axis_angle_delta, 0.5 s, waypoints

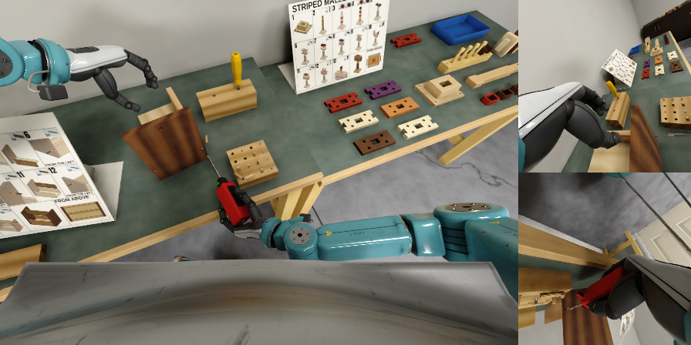R 328 70 859, 85 53 0, -37 60 -71, 36, tips 17 21 124, 22 71 125, 4 73 125. L 485 247 1064, 9 -27 -96, -87 45 -21, 47, tips 15 -16 124, 21 -78 126, 4 -78 125. Base. Head 0 62. Camera 112 0 1409, 47 0 -88, 0 -100 0

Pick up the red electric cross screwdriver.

right position: 0.1 0.1 -0.2; rotation: -0.33 0.94 0.03 0.2; gripper: 2.1; thumb: 0.2 3.5 -1.2; index: -0.2 -2.5 -0.9; middle: 0.0 -1.2 -0.3
left position: 0.0 0.0 0.0; gripper: 4.7; thumb: 0.0 0.0 0.0; index: 0.0 -0.1 0.0; middle: 0.0 0.0 0.0
base: 0.0 0.0 0.0
